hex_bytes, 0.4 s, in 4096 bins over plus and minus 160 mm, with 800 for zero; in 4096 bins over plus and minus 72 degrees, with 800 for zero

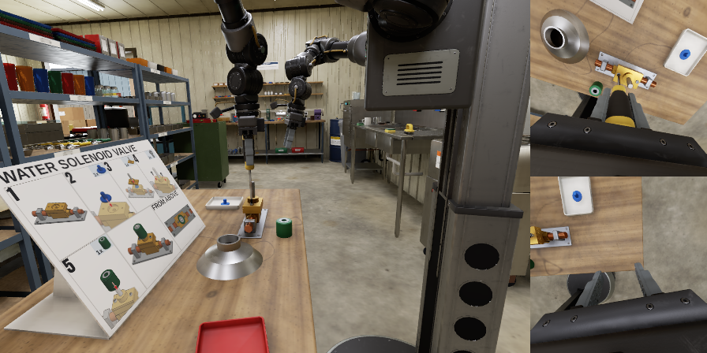R 82 133 1087, -25 97 -1, -6 0 100, 55. L -47 134 773, 1 100 1, -5 0 100, 29. Camera 336, -1 23 97, 100 3 0

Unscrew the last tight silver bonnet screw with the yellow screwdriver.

8008008008008008007EF7FC8047FC7E98112D6FF6
